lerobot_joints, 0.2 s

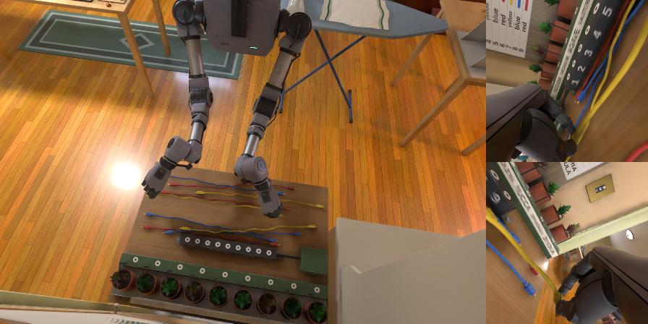R joints 31 -13 68 -53 -48 14, 696 -254 95, 27 -52 -81, 95 -2 32, 0, tips 15 36 124, 21 56 125, 5 45 63, -12 43 56, -28 40 51. L joints 36 -13 56 -57 -58 16, 681 255 58, 3 60 -80, -99 -11 -12, 0, tips 13 -36 124, 21 -55 126, 5 -45 63, -12 -43 55, -28 -39 51. Torso joints 458. Base. Camera 1078 140 1158, -48 -4 -87, -15 99 3
{"right_j1.pos": 30.7, "right_j2.pos": -12.8, "right_j3.pos": 67.7, "right_j4.pos": -52.7, "right_j5.pos": -48.4, "right_j6.pos": 14.0, "right_grip.pos": 0, "right_thumb_x.pos": 14.9, "right_thumb_y.pos": 36.2, "right_thumb_z.pos": 124.3, "right_index_x.pos": 21.2, "right_index_y.pos": 56.1, "right_index_z.pos": 125.3, "right_middle_x.pos": 5.0, "right_middle_y.pos": 44.7, "right_middle_z.pos": 63.0, "right_ring_x.pos": -11.8, "right_ring_y.pos": 43.0, "right_ring_z.pos": 55.9, "right_little_x.pos": -27.8, "right_little_y.pos": 40.3, "right_little_z.pos": 51.1, "left_j1.pos": 35.5, "left_j2.pos": -13.4, "left_j3.pos": 55.5, "left_j4.pos": -57.5, "left_j5.pos": -58.5, "left_j6.pos": 16.4, "left_grip.pos": 0, "left_thumb_x.pos": 12.7, "left_thumb_y.pos": -35.9, "left_thumb_z.pos": 123.6, "left_index_x.pos": 21.1, "left_index_y.pos": -54.8, "left_index_z.pos": 125.5, "left_middle_x.pos": 5.0, "left_middle_y.pos": -44.7, "left_middle_z.pos": 62.6, "left_ring_x.pos": -11.8, "left_ring_y.pos": -42.8, "left_ring_z.pos": 55.5, "left_little_x.pos": -27.6, "left_little_y.pos": -39.4, "left_little_z.pos": 51.2, "t1.pos": 457.6, "forward.pos": 0.0, "left.pos": 0.0, "turn_left.pos": 0.0}

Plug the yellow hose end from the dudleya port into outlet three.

{"right_j1.pos": 29.3, "right_j2.pos": -12.6, "right_j3.pos": 72.3, "right_j4.pos": -51.2, "right_j5.pos": -52.5, "right_j6.pos": 22.1, "right_grip.pos": 0, "right_thumb_x.pos": 21.2, "right_thumb_y.pos": 59.4, "right_thumb_z.pos": 115.2, "right_index_x.pos": 19.2, "right_index_y.pos": 34.2, "right_index_z.pos": 114.4, "right_middle_x.pos": 5.0, "right_middle_y.pos": 44.8, "right_middle_z.pos": 63.0, "right_ring_x.pos": -11.7, "right_ring_y.pos": 43.1, "right_ring_z.pos": 55.9, "right_little_x.pos": -27.6, "right_little_y.pos": 40.4, "right_little_z.pos": 51.1, "left_j1.pos": 36.8, "left_j2.pos": -14.2, "left_j3.pos": 61.5, "left_j4.pos": -44.6, "left_j5.pos": -64.4, "left_j6.pos": 9.9, "left_grip.pos": 0, "left_thumb_x.pos": 20.4, "left_thumb_y.pos": -57.8, "left_thumb_z.pos": 115.1, "left_index_x.pos": 19.1, "left_index_y.pos": -32.8, "left_index_z.pos": 115.2, "left_middle_x.pos": 5.0, "left_middle_y.pos": -44.7, "left_middle_z.pos": 62.6, "left_ring_x.pos": -11.6, "left_ring_y.pos": -42.0, "left_ring_z.pos": 56.0, "left_little_x.pos": -27.5, "left_little_y.pos": -40.0, "left_little_z.pos": 51.2, "t1.pos": 457.7, "forward.pos": 0.1, "left.pos": 0.0, "turn_left.pos": 0.0}
